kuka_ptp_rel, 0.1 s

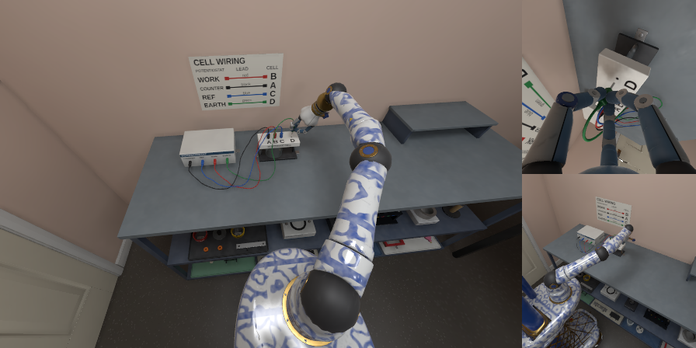R joints 39 71 69 44 143 -68 11, 745 -97 164, 35 41 -84, -92 30 -23, 4, tips 0 -13 146, 3 2 141, -11 7 146. Torso joints 588. Base. Camera 17 143 728, 64 -7 -77, -11 -99 0

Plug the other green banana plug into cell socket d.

GRIP(0.0)
SET_thumb({thumb_x 0.0, thumb_y 0.9, thumb_z 0.1})
SET_middle({middle_x 1.0, middle_y -0.9, middle_z -0.9})
